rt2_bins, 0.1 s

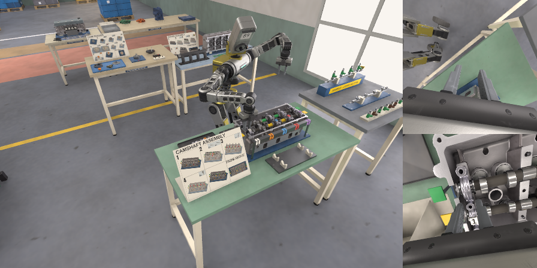R 390 -469 174, 0 0 -100, 47 88 0, 24. L 363 179 292, 0 0 -100, 98 18 0, 34. Base. Camera 829 -1565 1042, -46 63 -62, 82 57 -3

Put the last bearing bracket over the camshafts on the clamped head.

0 126 128 138 128 128 128 198 128 128 128 128 128 128 176 128 128 128
